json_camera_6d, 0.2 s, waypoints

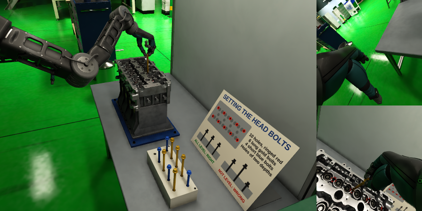R -56 -260 1170, 10 85 52, 93 -27 26, 3, tips 14 37 124, 23 54 125, 6 56 124, -10 43 55. L -596 -162 1404, 0 84 54, -31 51 -80, 96, tips 15 12 123, 21 -106 124, 4 -106 125, -13 -107 122. Camera 782, 0 -84 -54
{"right": {"position": [-0.056, -0.260, 1.170], "rotation": [-0.362, -0.451, 0.816, 0.927, -0.271, 0.261], "gripper": 0.003, "thumb": [0.014, 0.037, 0.124], "index": [0.023, 0.054, 0.125], "middle": [0.006, 0.056, 0.124], "ring": [-0.010, 0.043, 0.055]}, "left": {"position": [-0.596, -0.162, 1.404], "rotation": [0.949, 0.172, -0.264, -0.315, 0.508, -0.802], "gripper": 0.096, "thumb": [0.015, 0.012, 0.123], "index": [0.021, -0.106, 0.124], "middle": [0.004, -0.106, 0.125], "ring": [-0.013, -0.107, 0.122]}}

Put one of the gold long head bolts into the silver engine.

{"right": {"position": [-0.056, -0.259, 1.171], "rotation": [-0.362, -0.451, 0.816, 0.927, -0.271, 0.261], "gripper": 0.000, "thumb": [0.016, 0.057, 0.116], "index": [0.021, 0.042, 0.120], "middle": [0.006, 0.049, 0.122], "ring": [-0.010, 0.043, 0.056]}, "left": {"position": [-0.596, -0.162, 1.405], "rotation": [0.949, 0.172, -0.264, -0.316, 0.508, -0.801], "gripper": 0.096, "thumb": [0.015, 0.012, 0.123], "index": [0.021, -0.106, 0.124], "middle": [0.004, -0.106, 0.125], "ring": [-0.013, -0.107, 0.122]}}
